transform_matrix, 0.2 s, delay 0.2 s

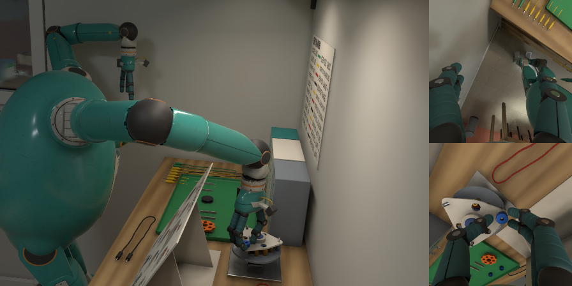R 409 -469 101, 0 0 -100, -94 -35 0, 24, tips 0 -21 146, 12 20 146, -12 20 146. L 253 376 298, 0 0 -100, 0 -100 0, 126, tips 0 75 145, 12 -74 147, -12 -74 147. Base. Camera -59 -1386 691, 35 88 -31, 94 -34 7
right matrix: 0.348 -0.937 0.001 0.409 -0.937 -0.348 -0.004 -0.469 0.004 0.000 -1.000 0.101; gripper: 0.024; thumb: 0.000 -0.021 0.146; index: 0.012 0.020 0.146; middle: -0.012 0.020 0.146
left matrix: 1.000 0.000 0.002 0.253 0.000 -1.000 0.003 0.376 0.002 -0.003 -1.000 0.298; gripper: 0.126; thumb: 0.000 0.075 0.145; index: 0.012 -0.074 0.147; middle: -0.012 -0.074 0.147
base: 0.000 0.000 0.000

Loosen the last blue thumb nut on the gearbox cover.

right matrix: -0.519 -0.855 -0.002 0.409 -0.855 0.519 -0.002 -0.470 0.003 0.001 -1.000 0.101; gripper: 0.025; index: 0.012 0.021 0.146; middle: -0.012 0.021 0.146
left matrix: 1.000 0.000 0.002 0.253 0.000 -1.000 0.003 0.376 0.002 -0.003 -1.000 0.299
